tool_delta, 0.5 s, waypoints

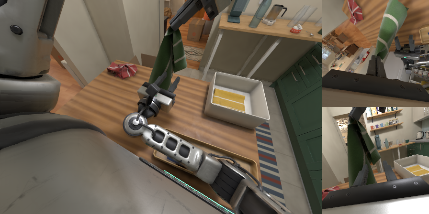R 35 252 309, 51 -8 86, 86 1 -51, 42. L 41 109 370, -72 69 4, 26 33 -91, 2. Base. Head 29 54. Camera 1339, 0 81 58, 100 0 0

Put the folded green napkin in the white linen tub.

R498495554500500500500 L500500500500500500498 B500500500
